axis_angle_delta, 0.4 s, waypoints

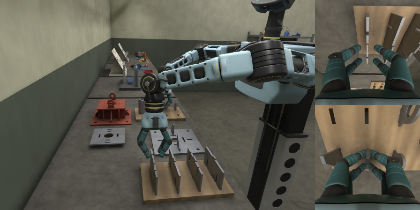R 431 -359 42, 0 12 -99, 100 0 0, 0, tips 19 -7 130, 19 9 130, -19 6 130, -19 -10 130. L 578 261 125, 0 21 -98, -100 0 0, 28, tips 19 22 131, 19 -22 131, -19 -22 131, -19 22 131. Base. Camera 659 820 498, -14 -93 -35, -99 14 3

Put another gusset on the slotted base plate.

right position: 0.7 3.4 4.0; rotation: -0.09 -0.04 0.99 8.4; thumb: 0.0 1.9 -1.1; index: 0.0 -3.0 -2.0; middle: 0.0 -3.1 -2.2; ring: 0.0 2.9 -1.9
left position: 0.0 0.0 0.0; gripper: 2.9; thumb: 0.0 0.0 0.0; index: 0.0 -0.1 0.0; middle: 0.0 -0.1 0.0; ring: 0.0 0.1 0.0
base: 0.0 0.0 0.0
